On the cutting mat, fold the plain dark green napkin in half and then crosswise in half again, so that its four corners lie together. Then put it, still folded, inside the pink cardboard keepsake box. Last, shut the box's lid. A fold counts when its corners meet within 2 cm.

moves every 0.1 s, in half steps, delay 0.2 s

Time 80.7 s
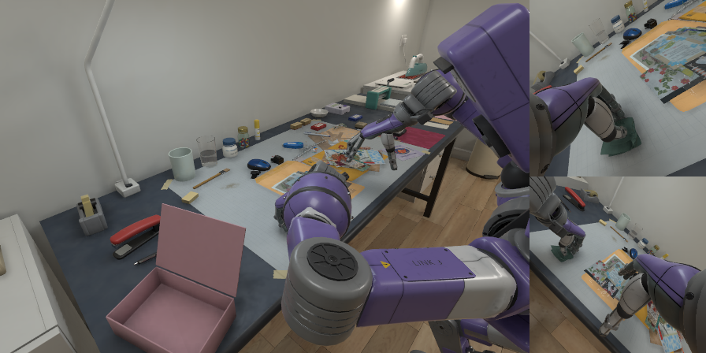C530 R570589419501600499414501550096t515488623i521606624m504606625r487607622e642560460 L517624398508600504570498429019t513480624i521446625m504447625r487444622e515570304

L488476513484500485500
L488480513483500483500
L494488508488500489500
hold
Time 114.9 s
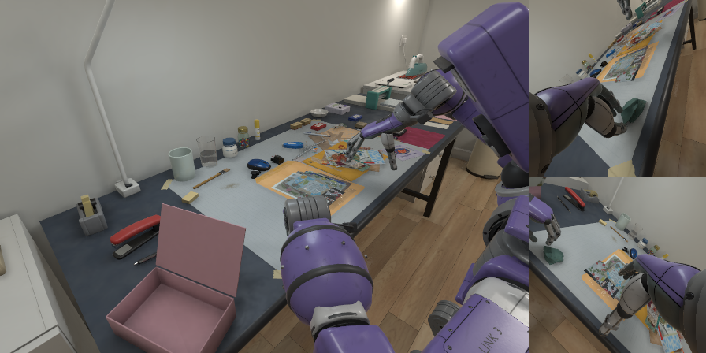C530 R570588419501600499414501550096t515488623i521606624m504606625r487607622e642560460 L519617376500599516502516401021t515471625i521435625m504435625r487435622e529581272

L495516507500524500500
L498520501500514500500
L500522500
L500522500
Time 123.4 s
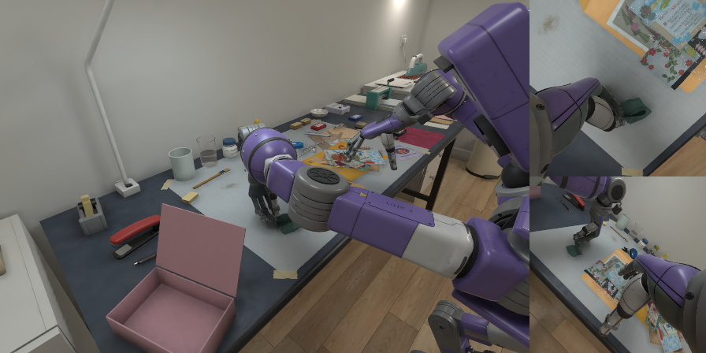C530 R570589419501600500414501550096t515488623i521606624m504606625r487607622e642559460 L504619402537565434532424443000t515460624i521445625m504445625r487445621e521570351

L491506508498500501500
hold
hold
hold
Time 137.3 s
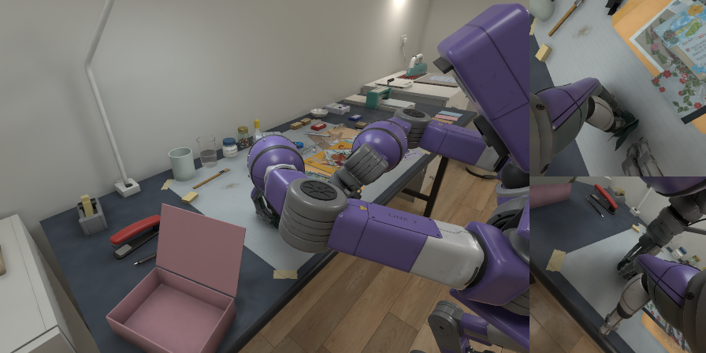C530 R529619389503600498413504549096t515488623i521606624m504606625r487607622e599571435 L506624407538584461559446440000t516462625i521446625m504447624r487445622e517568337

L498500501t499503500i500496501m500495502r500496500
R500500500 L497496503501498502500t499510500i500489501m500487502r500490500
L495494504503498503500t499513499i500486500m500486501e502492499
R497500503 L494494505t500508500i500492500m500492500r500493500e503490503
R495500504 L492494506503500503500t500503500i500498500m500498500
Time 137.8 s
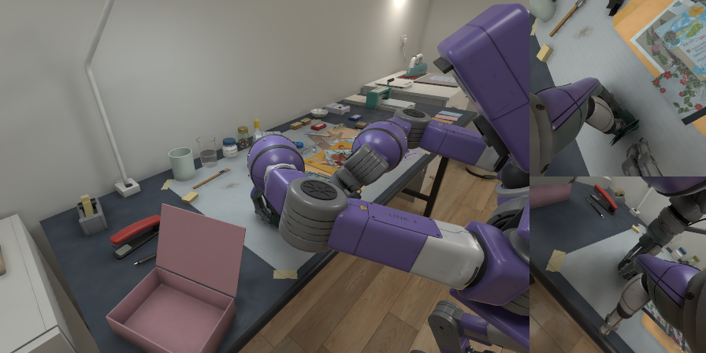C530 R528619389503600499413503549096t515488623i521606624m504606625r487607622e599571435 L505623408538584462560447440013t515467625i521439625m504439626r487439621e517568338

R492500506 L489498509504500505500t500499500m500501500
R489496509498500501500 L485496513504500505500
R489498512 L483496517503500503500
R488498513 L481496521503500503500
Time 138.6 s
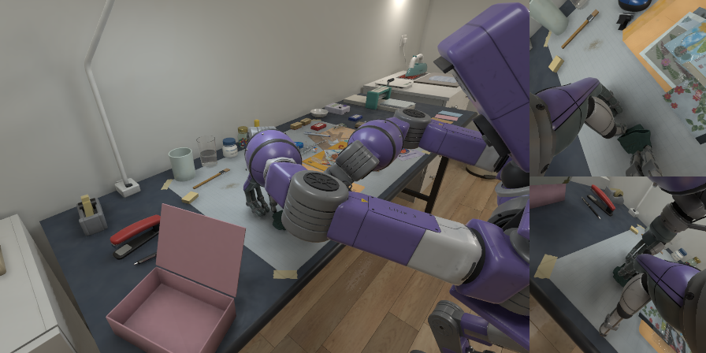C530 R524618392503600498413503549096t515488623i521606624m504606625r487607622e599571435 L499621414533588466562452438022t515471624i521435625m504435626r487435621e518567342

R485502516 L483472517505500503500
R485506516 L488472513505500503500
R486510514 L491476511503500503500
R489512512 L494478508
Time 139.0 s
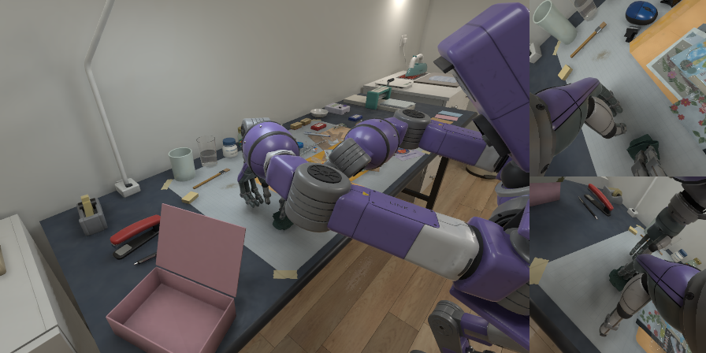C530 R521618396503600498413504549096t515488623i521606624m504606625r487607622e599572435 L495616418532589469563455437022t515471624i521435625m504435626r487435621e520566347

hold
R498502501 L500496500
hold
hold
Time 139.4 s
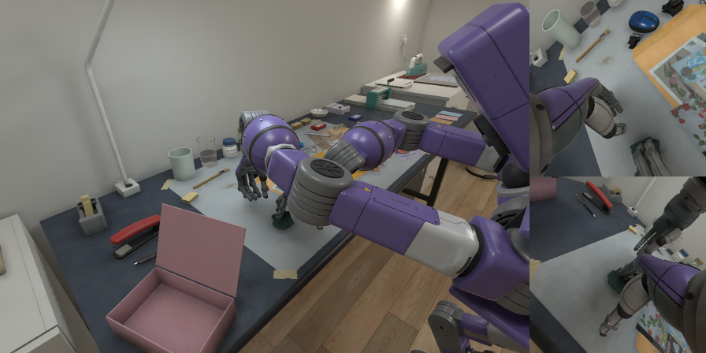C530 R519620398503600498413504549096t515488623i521606624m504606625r487607622e599573435 L494613420531590469564456436022t515471624i521435625m504435626r487435621e521564349

R503482497
R506466498503502500500
R506458500503504500500
R505460506501506502500
R503460513503508503500
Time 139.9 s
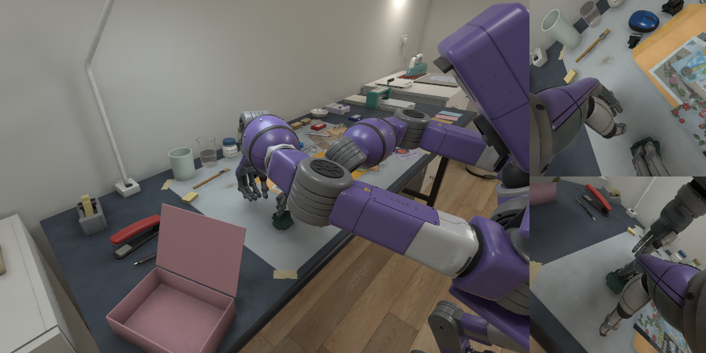C530 R520617397503600499413503549096t515488623i521606624m504606625r487607622e599571435 L494613419531590469564456436022t515471624i521435625m504435626r487435621e521564349

R504464517503508503500
R502478512501506502500
R500492506
hold
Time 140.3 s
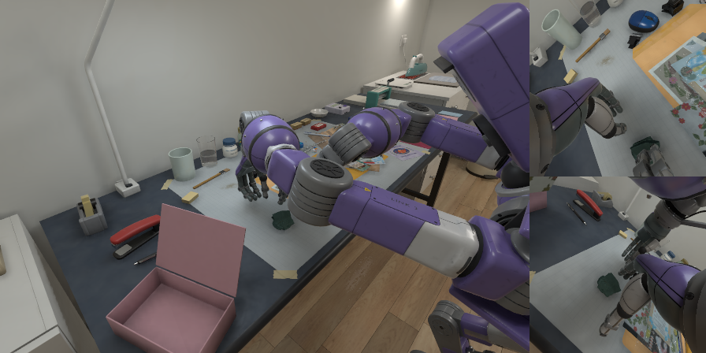C530 R521609400501600500416501554096t515488623i521606624m504606625r487607622e600566435 L494613419531590469564456436022t515471624i521435625m504435626r487435621e521564349

hold
R537482513501498502500 Lt500503500i500497500m500497500r500496500
R576464527500496503500 Lt500509500i500491500m500492500r500491500
R594452536498496501500 Lt500512500i500488500m500488500r500488500
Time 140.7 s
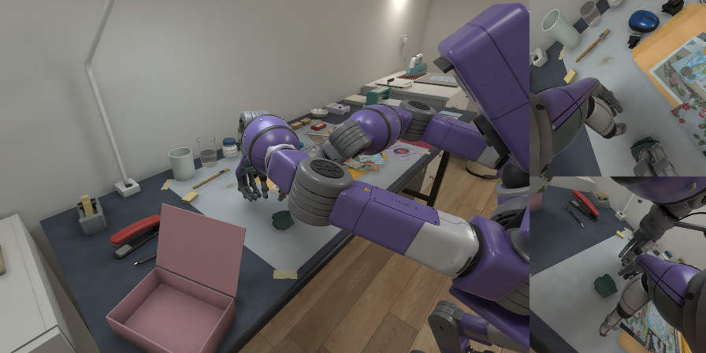C530 R521607400501600500416500555096t515488623i521606624m504606625r487607622e600566435 L494613419531590469564456436022t515471624i521435625m504435626r487435621e521564349

R592454534499496498500 L503498497501500502500
R590458531502494499500 L513494481511502507500e480486443
R594460533 L527488464522506513500e473482394
R595466535 L538484452531508515500e472488371
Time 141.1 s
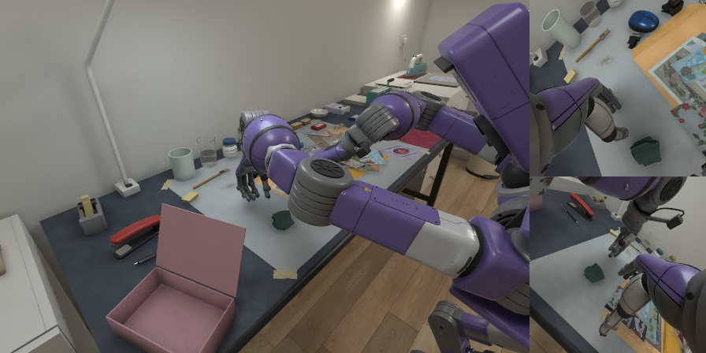C530 R537599407499600500415499552096t515488623i521606624m504606625r487607622e613562446 L494613419531590469564457436043t515482624i521424625m504424626r487424622e521564348

R598474538 L541492449531508515500e480502375
R599474539 L541498449533508514500e487518380
R595478535 L543506448532508512500e492538386
R561486522 L541510447532508512500
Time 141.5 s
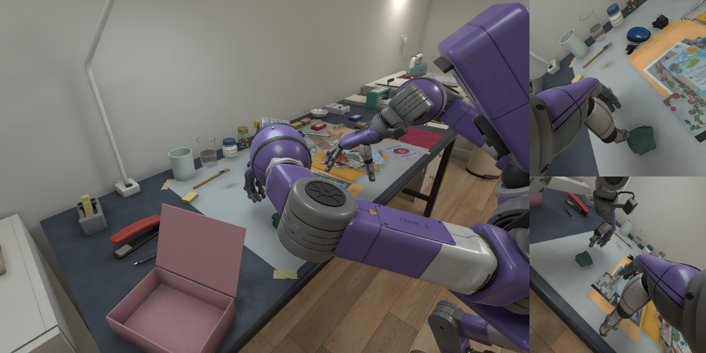C530 R557592414498600501414498551096t515488623i521606624m504606625r487607622e630559456 L500611411519597486564477427047t515484624i521423625m504422626r487422622e516562325

R526496509 L540514448530508511500
L527510467521506506500
R500500500499500498500
L503500500500502500500
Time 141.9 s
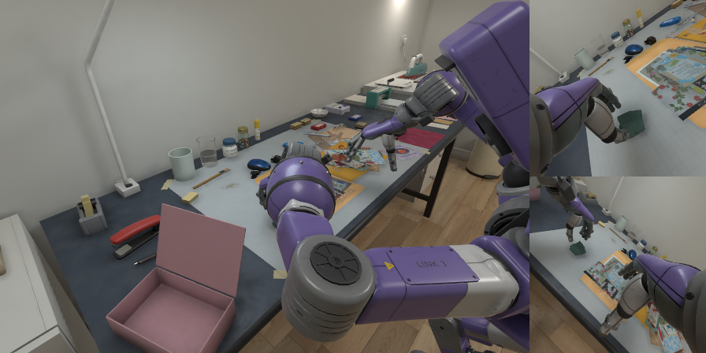C530 R570589419498600501414498551096t515488623i521606624m504606625r487607622e643559460 L508612402509599506561499421047t515484624i521423625m504422626r487422622e516570302

hold
L500502500
L500514500497500497500
L500526500496500495500
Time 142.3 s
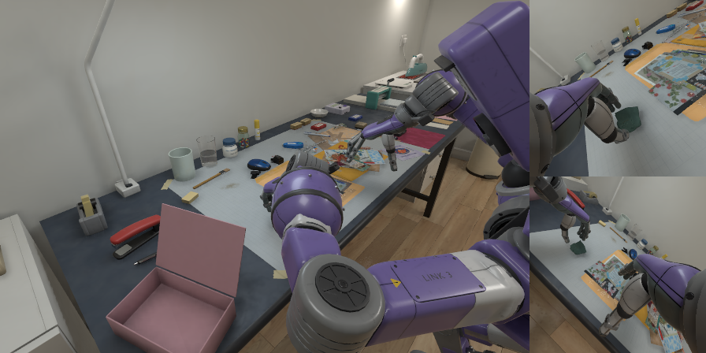C530 R571589419499600500414499550096t515488623i521606624m504606625r487607622e643559460 L510613400508599512560505420047t515484624i521423625m504422626r487422622e517571298

L497530503
L495526504497500500500
L494524505
L492524506500500500500
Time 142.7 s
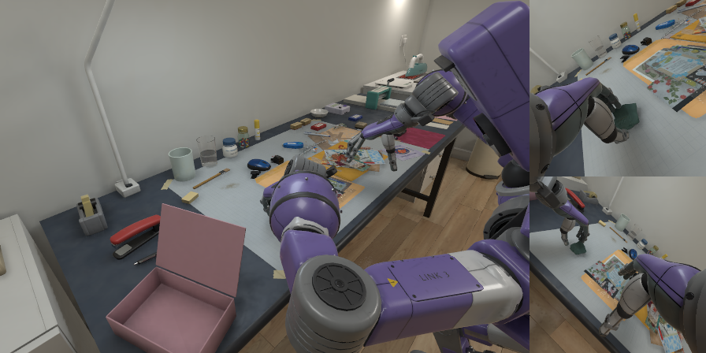C530 R571589419499600500414499551096t515488623i521606624m504606625r487607622e643559460 L510617400510599511559503420047t515484624i521423625m504422626r487422622e516572299

L494524505
L495520504
L497516503
L497514503
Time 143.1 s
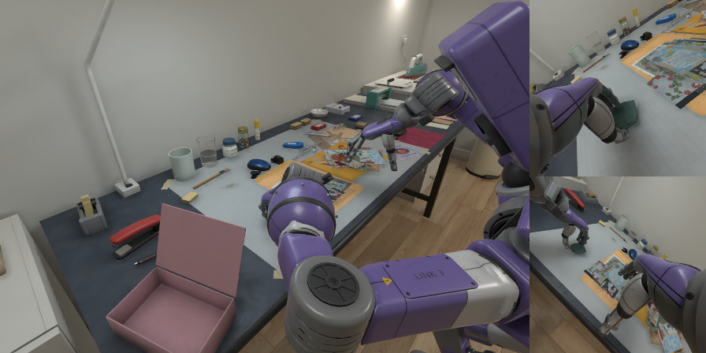C530 R571589419499600500414499551096t515488623i521606624m504606625r487607622e643559460 L509622401510599510559502420047t515484624i521423625m504422626r487422622e516574301

L498508501
hold
hold
L497500503488498492500
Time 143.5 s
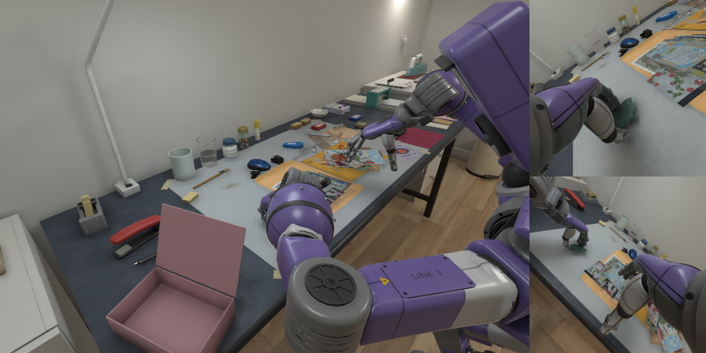C530 R571589419499600500414499551096t515488623i521606624m504606625r487607622e643559460 L508625401510599510559503420046t515484624i521423625m504423625r487422622e515575301

L495498504480498486500
L497500505484500487500e496482529
L498502501m500498501
hold
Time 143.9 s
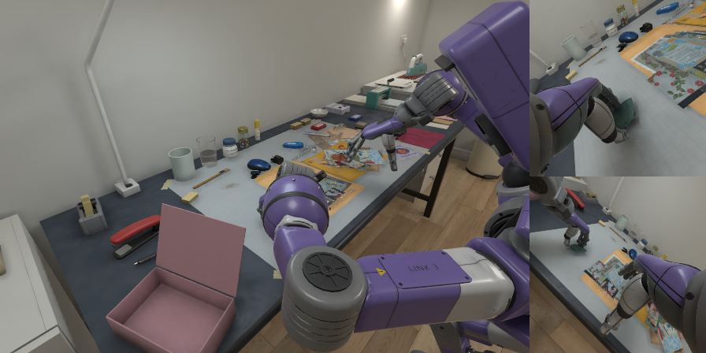C530 R571589419499600500414499551096t515488623i521606624m504606625r487607622e643559460 L508624402516599502560492420046t515484624i521423625m504423625r487422622e515574305

hold
Lt501494500
Lt502486500
hold
hold
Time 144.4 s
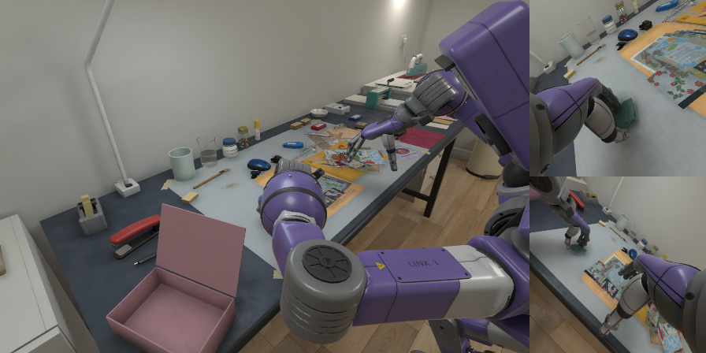C530 R571589419499600500414499551096t515488623i521606624m504606625r487607622e643559460 L508624402517599501560491420044t515481624i521423625m504423625r487422622e515572306

hold
hold
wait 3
L502504499505500503500
L503506497511500507500
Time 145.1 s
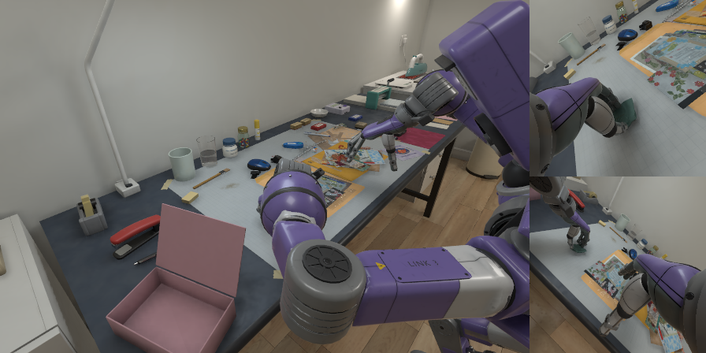C530 R571589419499600500414499551096t515488623i521606624m504606625r487607622e643559460 L508624402517599501560491420032t517470624i521423625m504423625r487422622e515572306

L502506496513500510500
L503506497513500510500
L503506497508500506500
hold
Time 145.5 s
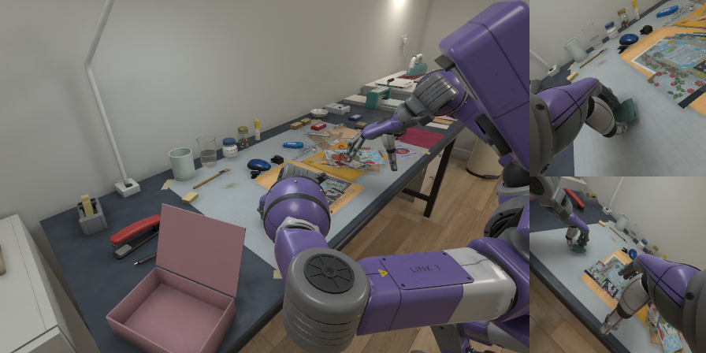C530 R571589419499600500414499551096t515488623i521606624m504606625r487607622e643559460 L508624402512599507560498420033t517470624i521423625m504423625r487422622e515574303

hold
L500506500503500500500
L502508499
L502508499
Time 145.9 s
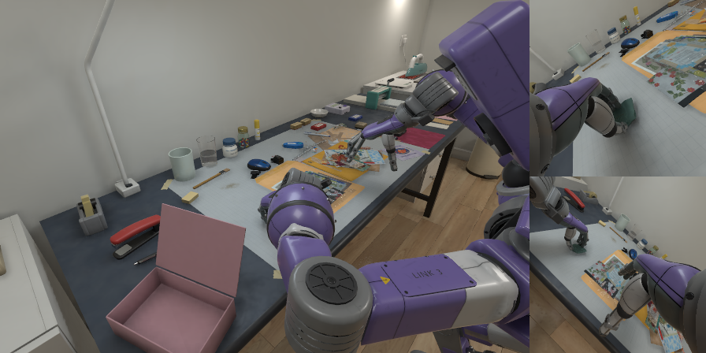C530 R571589419499600500414499551096t515488623i521606624m504606625r487607622e643559460 L508625401509599511560503420033t517470624i521423625m504423625r487422622e516574301

L502508499500500500500
hold
hold
Li500508500m500507500r500507500
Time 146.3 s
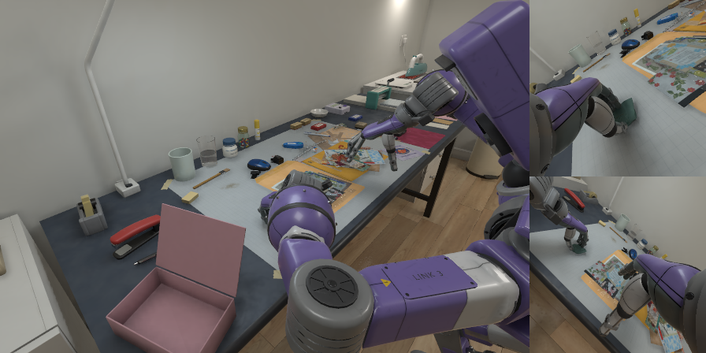C530 R571589419499600500414499551096t515488623i521606624m504606625r487607622e643559460 L508625401508599513560505420032t517470624i521423625m504423625r487422622e516575300

Li500510501m500510501r500511500
Li500510500m500510500r500511500
Li500507499m500508500
Li500504499
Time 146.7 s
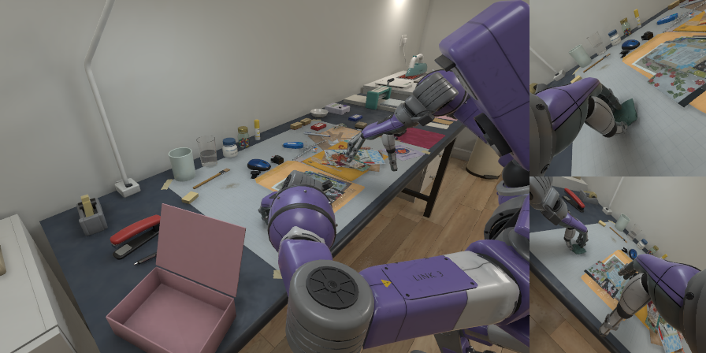C530 R571589419499600500414499551096t515488623i521606624m504606625r487607622e643559460 L508625401508599513560506420027t517470624i521428626m504427625r487428622e516575300

hold
hold
hold
hold
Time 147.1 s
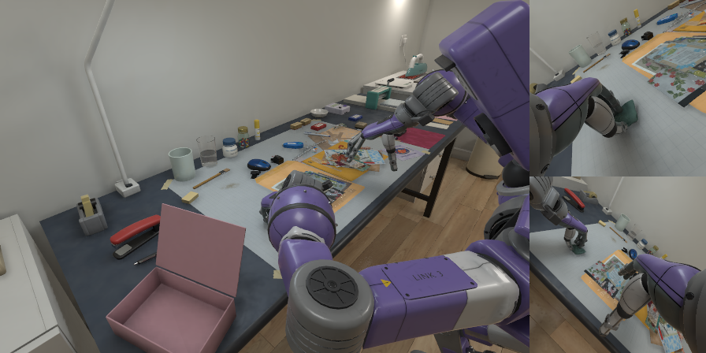C530 R571589419499600500414499551096t515488623i521606624m504606625r487607622e643559460 L508625401508599513560506420021t517470624i521435625m504434624r487434622e516575300

Li500506500m500506501r500506500
hold
hold
hold
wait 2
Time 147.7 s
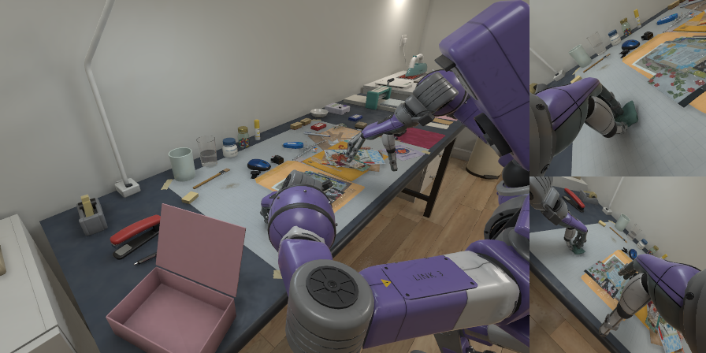C530 R571589419499600500414499551096t515488623i521606624m504606625r487607622e643559460 L508625401508599513560506420015t517470624i521440625m505441625r487440622e516575300

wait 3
L502502499t498505500i500490500m499489501r500491500
L500496500t497512500i500482499m499481500r501490500
L500492500t497520500i500478500m499477500r501485500
L500490500t499519500i500482500m500472498r500483500
L500488500t501516500i500486501m500483500r500485501
L500482500i500492500m500493501r500485500
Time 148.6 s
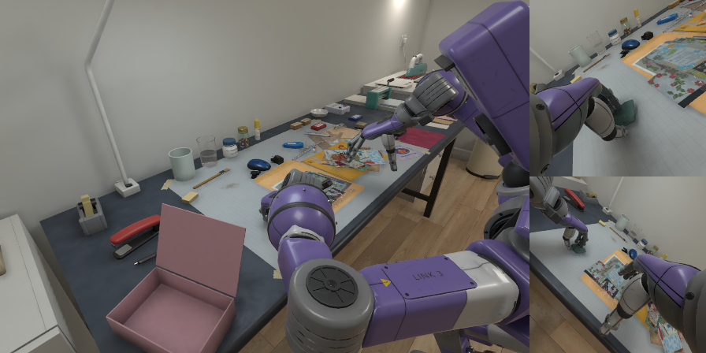C530 R571589419499600500414499551096t515488623i521606624m504606625r487607622e643559460 L508624401509599512560505420042t514481624i521425625m504424625r488430622e516575300

L497468497494500502500t501504500m500501501
L495456497488498508500t500501500r500495499
L490448498482488510500
L486450499481480511500e500460537
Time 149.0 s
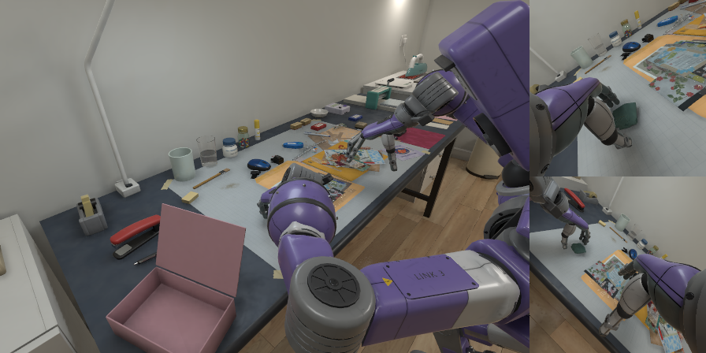C530 R571589419499600500414499551096t515488623i521606624m504606625r487607622e643559460 L508620401508599511560504420071t515496624i521411625m504409625r488411622e516573300

L489466499488484508500e501468526
L496488498494492502500
hold
hold
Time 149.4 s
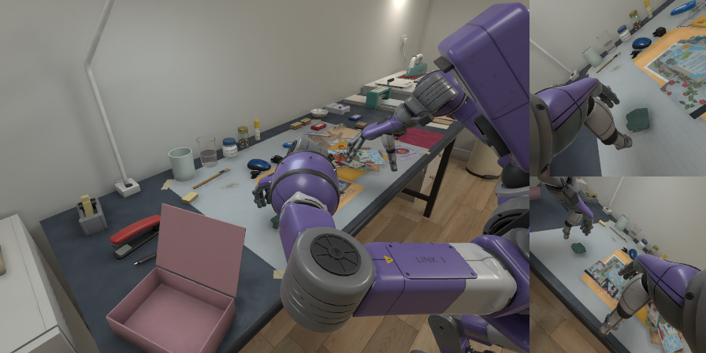C530 R571589419499600500414500551096t515488623i521606624m504606625r487607622e643560460 L505611400501600500567500426071t515496624i521411625m504410625r488410621e516567306

hold
hold
L501506507507506499500t500494500i500506500m500506500r500506500
L502514514513510497500t500489500i500512500m500511500r500512500
L500522516515512493500t500488500i500513500m500512500r500512500
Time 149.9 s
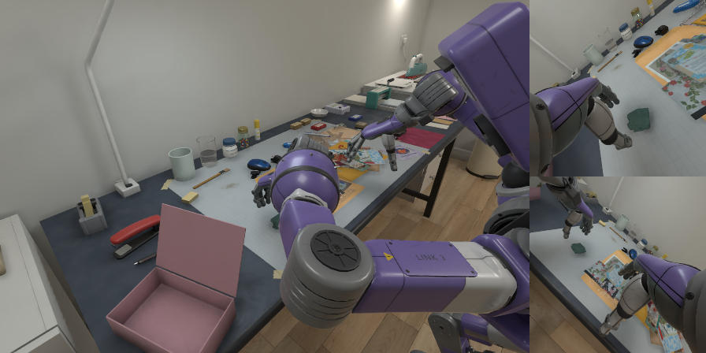C530 R571589419499600500414499551096t515488623i521606624m504606625r487607622e643559460 L505611400501600500568499427071t515496624i521411625m504410625r488410621e516566307

L500522513516514491500t500489500i500512500m500512500r500512500
L501516507t500491500i500505500m500505500r500505500
L500506503t500498500i500504500m500505500r500505500
L501500502502500499500t500497500m500503500
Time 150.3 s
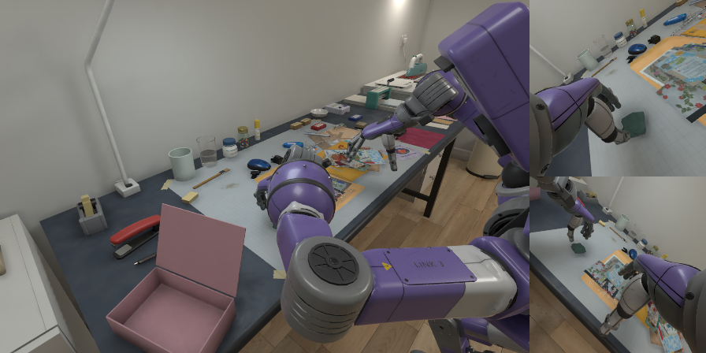C530 R571589419499600500414499551096t515488623i521606624m504606625r487607622e643559460 L506614403505599509562504421046t515484624i521424625m504422625r488423621e515570304

Li500502500m500501500
Lt501488498i500507499m500503500
Lt500499500i500501500m501500500
Lt500492498i500504499m500503499
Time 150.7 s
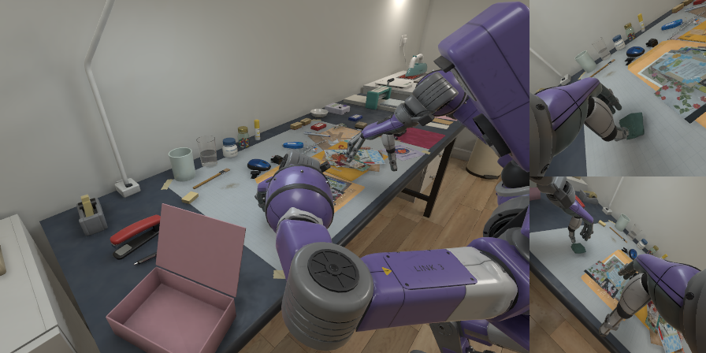C530 R571589419499600500414499551096t515488623i521606624m504606625r487607622e643559460 L506615404507599511561505421037t515480625i521428625m504427625r488428621e515571303

Lt499504501i500497501m500500501
hold
Lt500505501m500499501
hold
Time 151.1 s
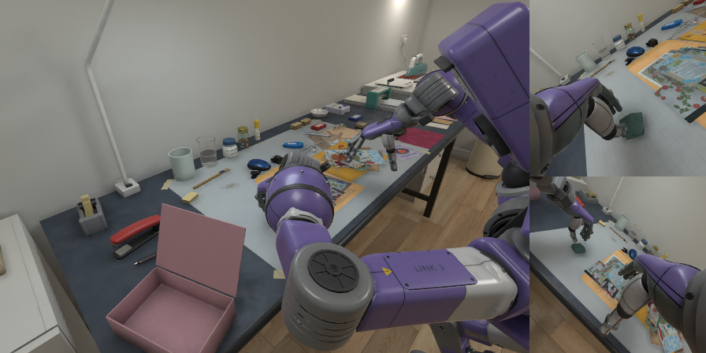C530 R571589419499600500414499551096t515488623i521606624m504606625r487607622e643559460 L506615404507599511561505421030t515474624i521431625m504429625r488428621e515571303

hold
L498516501
L498530501
L500534500499500498500
L500528500
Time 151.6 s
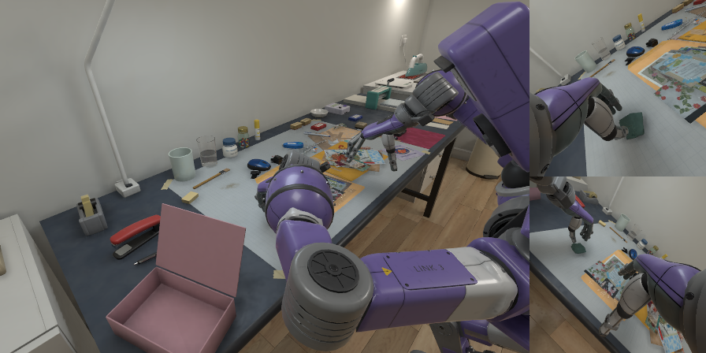C530 R571589419499600500414499551096t515488623i521606624m504606625r487607622e643559460 L506615404507599511561505421035t515478624i521429626m504428626r488428621e515571303

L501524502
L500520500
L500516500
L502514499
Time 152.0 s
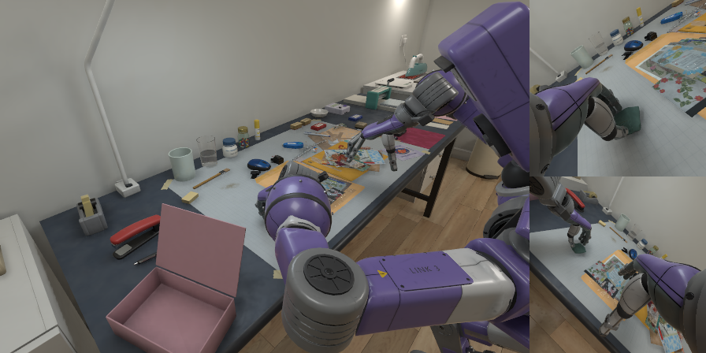C530 R571589419499600500414499551096t515488623i521606624m504606625r487607622e643559460 L506622404507599511561504421035t515478624i521429626m504428626r488428621e515574304

L500508500
hold
hold
hold
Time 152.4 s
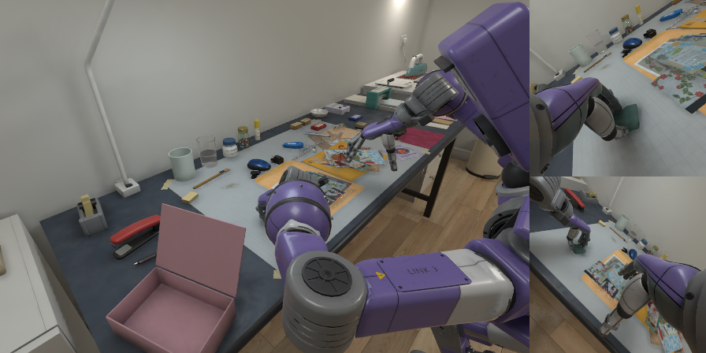C530 R571589419499600500414499551096t515488623i521606624m504606625r487607622e643559460 L506625404507599511561504421034t515478624i521429626m504428626r488428621e515575304

L500504500
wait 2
Li500509500m500509501
hold
Li500510500m500509501
Lm500509500
Lm500510500
Lm500510498
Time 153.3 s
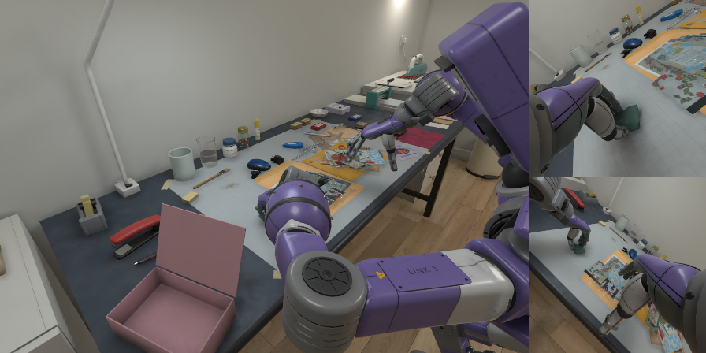C530 R571589419499600500414499551096t515488623i521606624m504606625r487607622e643559460 L506625404507599511561504421027t515478624i521438626m504436627r488428621e515575304

Lm500512496
Lm500509496
Lm500501498
Lm500494501
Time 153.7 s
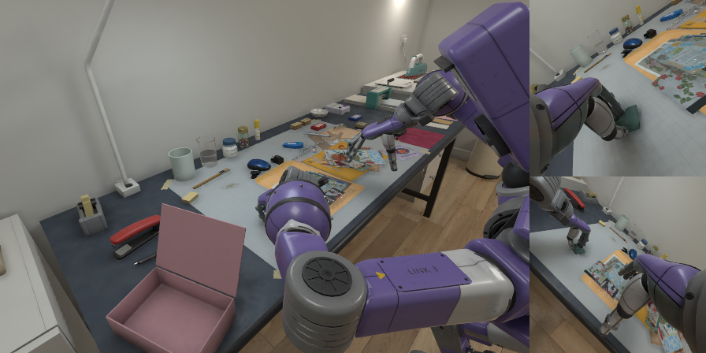C530 R571589419499600500414499551096t515488623i521606624m504606625r487607622e643559460 L506625404507599511561505421020t515478624i521440626m504446626r488428621e515575304

Lm500492502
hold
L500504500
hold
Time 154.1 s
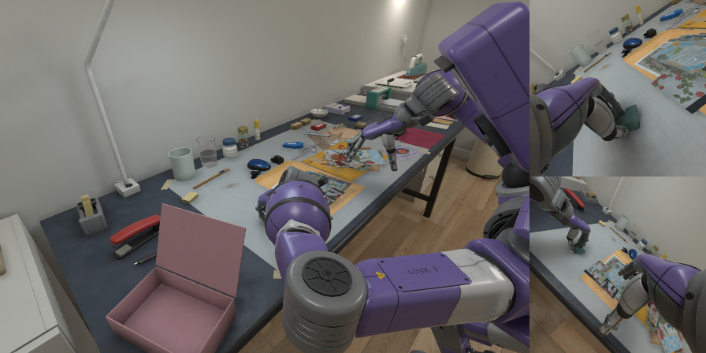C530 R571589419499600500414499551096t515488623i521606624m504606625r487607622e643559460 L506625404507599511561504421019t515477624i521440626m504447624r488428621e515575304

L500502500t500497500i500491499m500487500r500503500
L500498500t499503500i500485499m500482500r500497500
L500494500t499510500i500481499m500478500r500491500
L500490500t499519500i500481500m500482500r500486500
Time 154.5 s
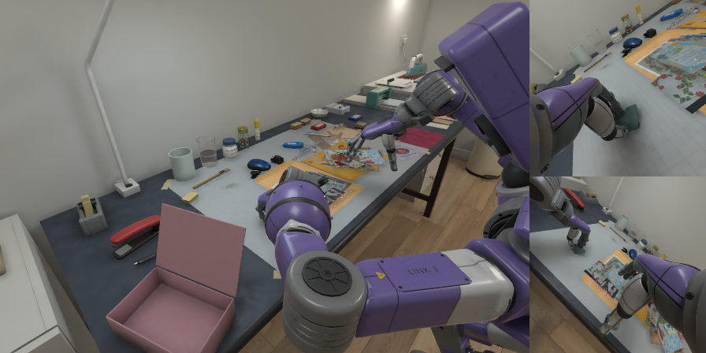C530 R571589419499600500414499551096t515488623i521606624m504606625r487607622e643559460 L506625404507599511561504421025t515477624i521436625m504438625r488429621e515575304

L500486500t500518500i500484500m500483500r500485500
L500482500t501511500
L500474500t501504500r500494500e501484502
L500464500
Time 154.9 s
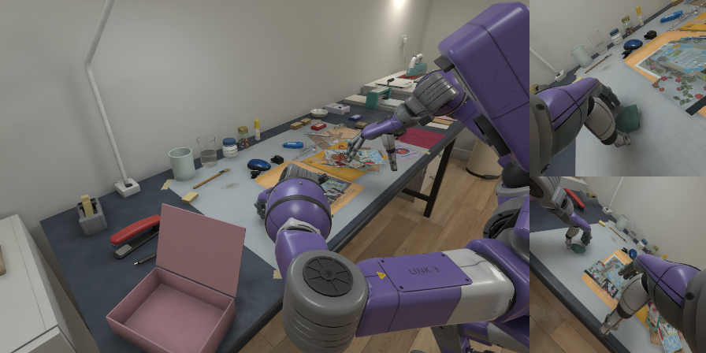C530 R571589419499600500414499551096t515488623i521606624m504606625r487607622e643559460 L506623404507599511561504421062t514492624i521416625m504416625r488416622e515574303

L501454502
L500450500
L500458500
hold
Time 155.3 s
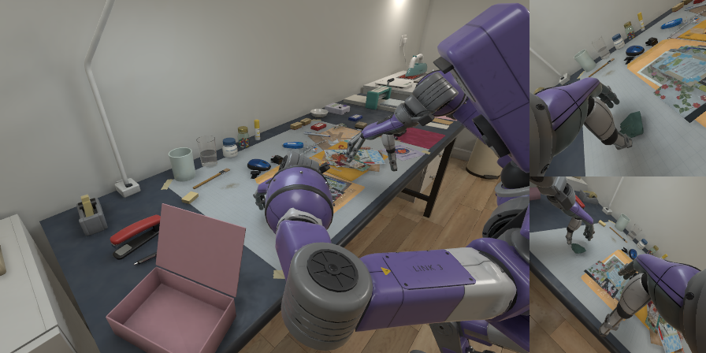C530 R571589419499600500414499551096t515488623i521606624m504606625r487607622e643560460 L506615404507599511561504421071t515497624i521411625m504410625r488410622e515571303

L500496500
hold
hold
L500502500498484501500
L503504500498468501500
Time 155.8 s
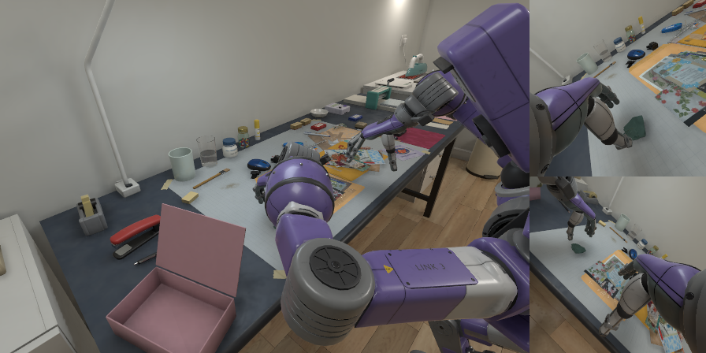C530 R571589419499600500414499551096t515488623i521606624m504606625r487607622e643560460 L506611404507599511561504421071t515497624i521411625m504410625r488410622e516570304

L504506502498462501500
L503506500498462501500e499484527
L503506500497462500500
L503504500497462500500
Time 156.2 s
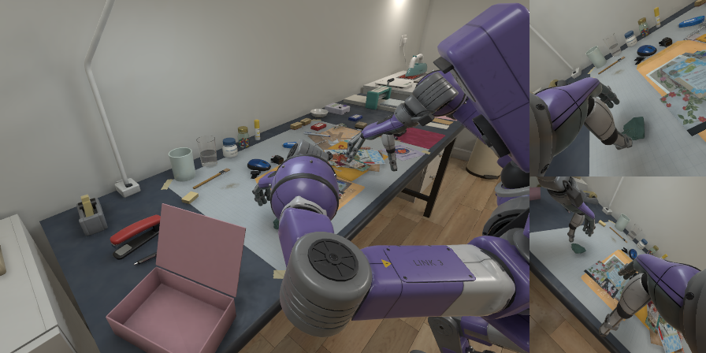C530 R571589419499600500414499551096t515488623i521606624m504606625r487607622e643560460 L506611404505599511574504433071t515497624i521411625m504410625r488410622e515569306

L503508500497464500500
L501506502497464500500
L503506503497462500500
L504506502497462500500e502488543
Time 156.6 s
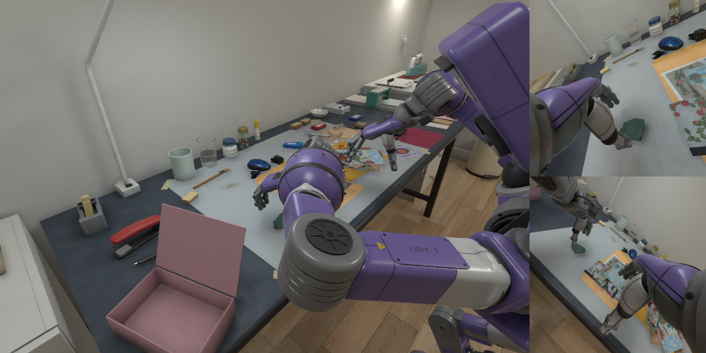C530 R571589419499600500414499551096t515488623i521606624m504606625r487607622e643559460 L506612404502599510590503456071t515497624i521411625m504410625r488410622e515566313

L503506500497462500500
L503504500497462500500
L501504502497462500500
L503506500497464500500
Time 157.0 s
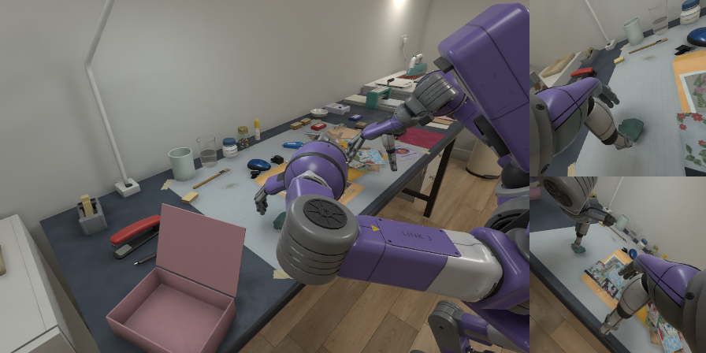C530 R571589419499600500414499551096t515488623i521606624m504606625r487607622e643560460 L507614404500600509598502483071t515497624i521411625m504410625r488410622e515564321

L503506500499462498500e507492539
L503506500499462498500
L501506502499462498500
L501508502497462497500
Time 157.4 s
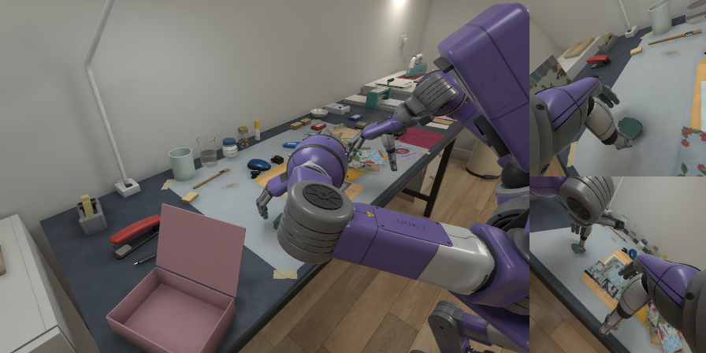C530 R571589419499600500414499551096t515488623i521606624m504606625r487607622e643559460 L507615404498600507599501511071t515497624i521411625m504410625r488410622e516563330

L501506502499464498500
L503504500497466500500e510492533
L503502500497478500500
L501500502500492500500
